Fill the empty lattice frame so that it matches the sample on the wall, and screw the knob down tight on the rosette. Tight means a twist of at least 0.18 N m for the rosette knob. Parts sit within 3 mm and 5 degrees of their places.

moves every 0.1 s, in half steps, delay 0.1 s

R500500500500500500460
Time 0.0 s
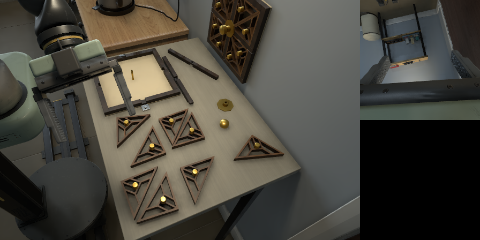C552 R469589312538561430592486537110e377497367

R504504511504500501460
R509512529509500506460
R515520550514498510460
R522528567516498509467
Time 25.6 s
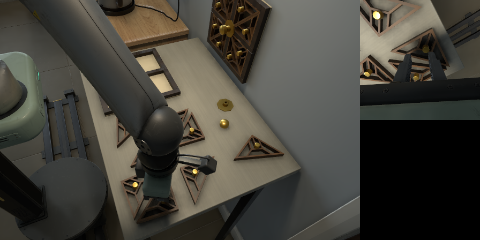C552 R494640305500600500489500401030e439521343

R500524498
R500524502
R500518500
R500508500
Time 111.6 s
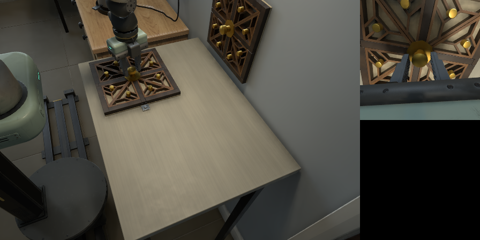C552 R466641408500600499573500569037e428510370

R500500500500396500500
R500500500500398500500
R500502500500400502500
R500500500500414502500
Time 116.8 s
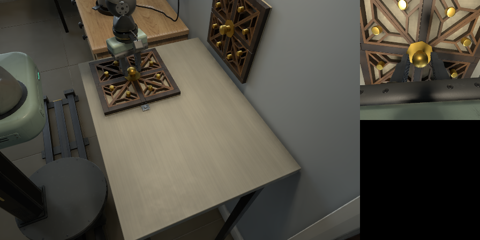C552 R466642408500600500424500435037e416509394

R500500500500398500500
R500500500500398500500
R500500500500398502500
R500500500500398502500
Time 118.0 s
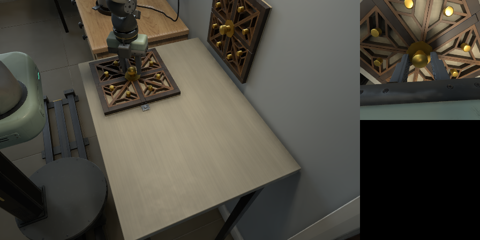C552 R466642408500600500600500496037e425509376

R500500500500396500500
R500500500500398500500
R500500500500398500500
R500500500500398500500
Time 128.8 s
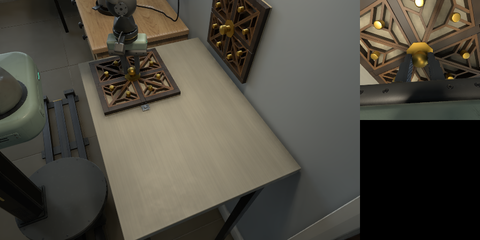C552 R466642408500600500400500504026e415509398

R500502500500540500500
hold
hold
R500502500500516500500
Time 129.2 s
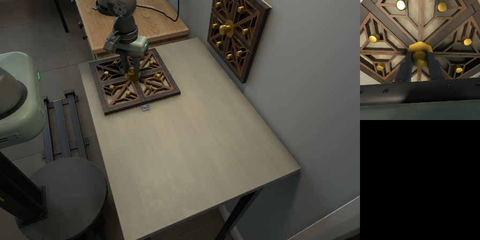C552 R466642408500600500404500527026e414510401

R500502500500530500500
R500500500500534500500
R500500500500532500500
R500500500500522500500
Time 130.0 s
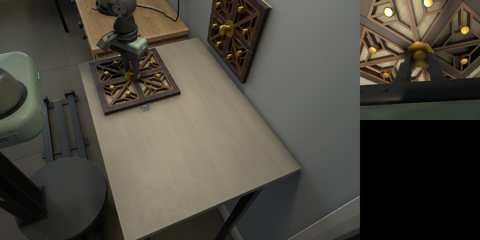C552 R466642408500600500412500548027e413510403

R500500500500442500500
R500500500500438500500
R500500500500438500500
R500500500500438500500
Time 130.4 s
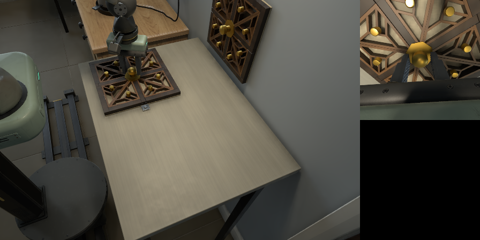C552 R466642408500600500401500512037e414510400

R500498500500436500500
R500498500500442500500
R500500500500464500500
hold
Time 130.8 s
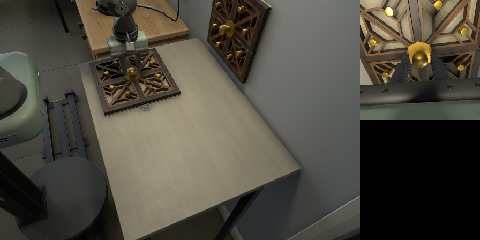C552 R466642408500600500407500462037e416509396

hold
R500500500500524500463
R500500500500548500500
R500500500500560500500
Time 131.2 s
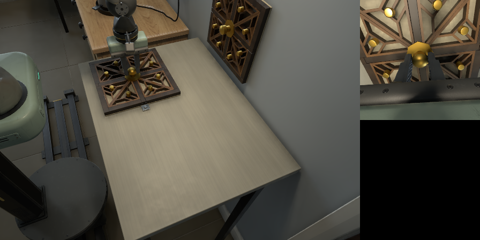C552 R466642408500600500404500471027e416509396

R502500500500564500500
R500500500500564500500
R500500500500560498500
R500500500500538500500
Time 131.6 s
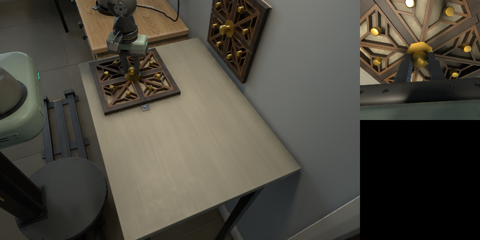C552 R466642408500600500402500518027e414510400

R500500500500514500500
hold
hold
R500500500500514500500
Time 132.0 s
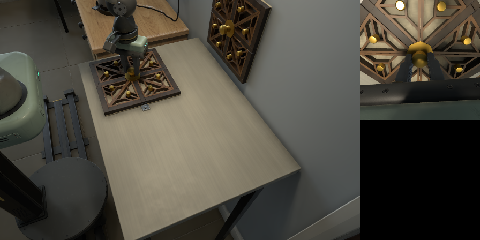C552 R466642408500600500404500528026e413510401

R500500500500528500500e500500502
R500500500500534500500
R500500500500532500500
R500500500500522500500
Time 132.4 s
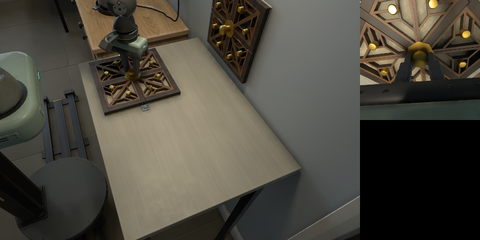C552 R466642408500600500411500545027e413510402

hold
hold
R500500500500502500523
hold
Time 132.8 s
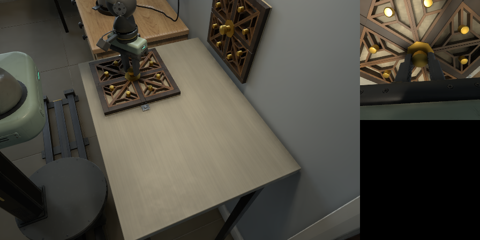C552 R466642408500600500413500550028e413510402

hold
hold
R500498500
R500486500
R500468500
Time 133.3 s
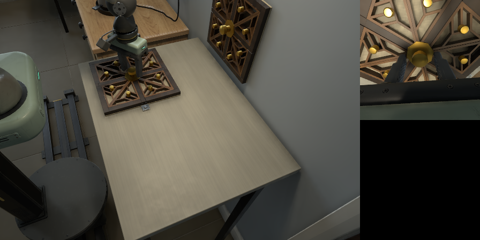C552 R466642408500600500414500551050e413510402

R498444498
R491426496
R482414493
R478412492
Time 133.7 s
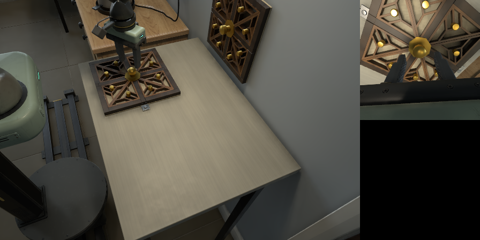C552 R465630408500600500414500551050e405505396

R478428492
R482450491
R491474496
R496492499
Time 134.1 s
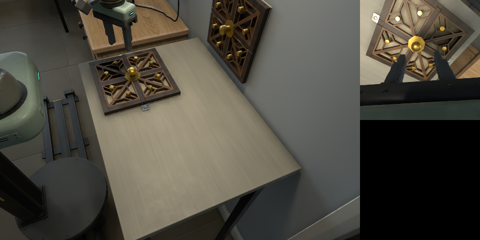C552 R461614406500600500414500551050e394499383

hold
hold
hold
hold
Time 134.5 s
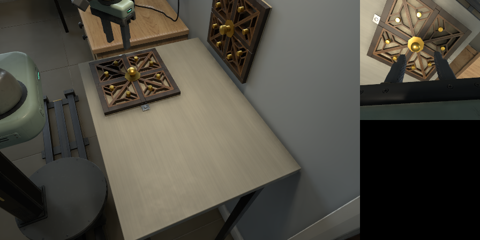C552 R460613405500600500414500551050e393499382

hold
hold
hold
hold
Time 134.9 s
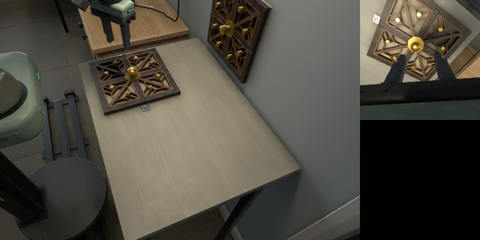C552 R460613405500600500414500551050e393499382

hold
hold
hold
hold
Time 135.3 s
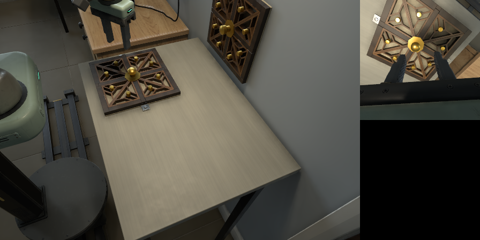C552 R460613405500600500414500551050e393499382

done
